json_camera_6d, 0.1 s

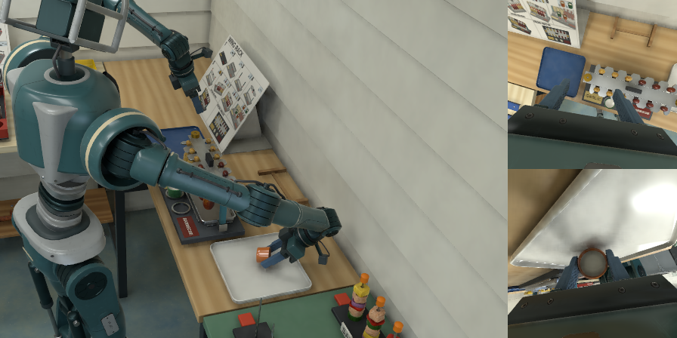R 38 242 1761, -74 49 45, -15 54 -83, 49. L -177 -205 1893, 18 61 77, 37 69 -63, 80. Base. Camera 1209, 9 -82 -56
{"right": {"position": [0.038, 0.242, 1.761], "rotation": [0.652, 0.684, 0.327, -0.148, 0.538, -0.830], "gripper": 0.049}, "left": {"position": [-0.177, -0.205, 1.893], "rotation": [0.913, -0.396, 0.099, 0.366, 0.688, -0.627], "gripper": 0.080}, "base": [0.000, 0.000, 0.000]}

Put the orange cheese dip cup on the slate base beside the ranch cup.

{"right": {"position": [0.038, 0.229, 1.751], "rotation": [0.778, 0.582, 0.236, -0.149, 0.537, -0.830], "gripper": 0.046}, "left": {"position": [-0.177, -0.205, 1.892], "rotation": [0.913, -0.396, 0.098, 0.366, 0.688, -0.627], "gripper": 0.080}, "base": [0.000, 0.000, 0.000]}
